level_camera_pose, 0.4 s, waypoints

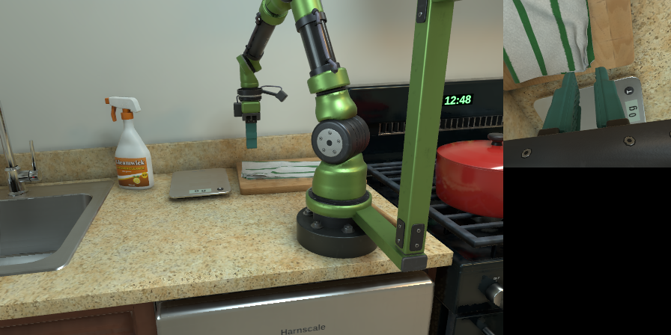R -9 264 1039, 0 100 1, 4 1 -100, 20. Camera 394, -1 31 95, 100 4 0
R498566510500600501504501400020

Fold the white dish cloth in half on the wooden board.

R499559508500600500504500400020
